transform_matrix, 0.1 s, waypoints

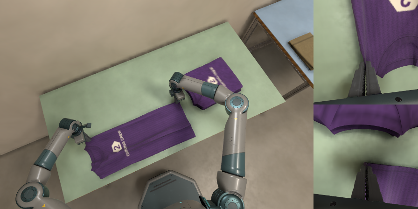R 668 -314 31, -14 0 -99, -99 -1 14, 3. L 663 316 32, -13 0 -99, -99 -1 13, 4. Base. Camera 298 -48 1234, 32 -10 -94, -40 -92 -3
right matrix: 0.007 -0.991 -0.135 0.668 -1.000 -0.007 -0.002 -0.314 0.001 0.135 -0.991 0.031; gripper: 0.003
left matrix: 0.011 -0.991 -0.130 0.663 -1.000 -0.011 0.001 0.316 -0.002 0.130 -0.991 0.032; gripper: 0.004
base: 0.000 0.000 0.000

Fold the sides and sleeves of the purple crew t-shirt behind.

right matrix: 0.008 -0.991 -0.134 0.680 -1.000 -0.008 -0.004 -0.314 0.003 0.134 -0.991 0.024; gripper: 0.002
left matrix: 0.010 -0.991 -0.132 0.675 -1.000 -0.011 0.003 0.316 -0.005 0.132 -0.991 0.025; gripper: 0.002
